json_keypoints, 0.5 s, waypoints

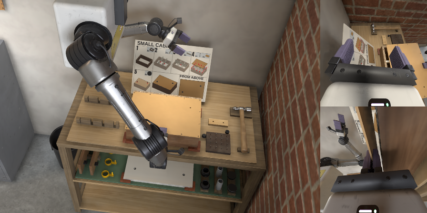R 302 -54 143, -1 100 -1, 0 -1 -100, 3. L 352 324 374, 89 -13 -44, -18 -98 -6, 94. Base. Camera 353 -1102 1416, -5 69 -73, 99 12 5
{"right": {"points": [303.8, -174.1, 143.3, 302.5, -54.1, 153.9, 302.4, -54.2, 131.2]}, "left": {"points": [245.8, 339.7, 426.5, 342.2, 267.8, 370.1, 362.5, 379.7, 377.2]}, "base": [0.0, 0.0, 0.000]}

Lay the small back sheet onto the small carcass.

{"right": {"points": [303.3, -174.5, 138.4, 302.0, -54.5, 149.1, 301.9, -54.4, 128.6]}, "left": {"points": [245.7, 339.7, 425.9, 342.1, 267.7, 369.4, 362.3, 379.7, 376.4]}}
